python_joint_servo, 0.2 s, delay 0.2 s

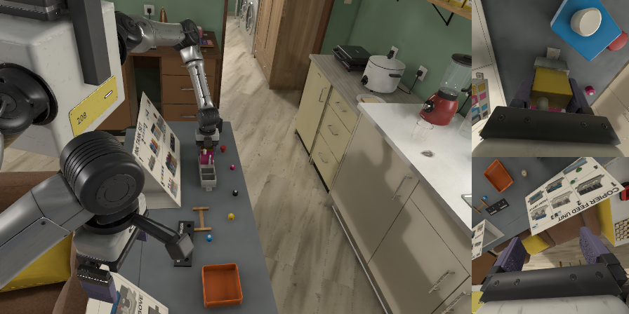R joints 43 75 -20 131 -83 115 -129, 345 -386 1361, 0 0 -100, 0 -100 0, 94. L joints 43 76 -102 107 51 -42 -20, 266 454 927, 0 1 -100, 94 34 0, 52. Torso joints 752. Base. Camera 522 -633 1791, -9 78 -62, 98 19 10
right.servo_j([0.758, 1.304, -0.354, 2.284, -1.440, 2.015, -2.255])
right.gripper.move(0.094)
left.servo_j([0.746, 1.326, -1.774, 1.861, 0.896, -0.728, -0.351])
left.gripper.move(0.052)
torso.move(0.752)
base.move(0.000, 0.000, 0.000)

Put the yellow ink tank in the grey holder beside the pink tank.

right.servo_j([0.758, 1.305, -0.353, 2.283, -1.440, 2.015, -2.256])
left.servo_j([0.734, 1.308, -1.776, 1.838, 0.886, -0.718, -0.343])
left.gripper.move(0.041)
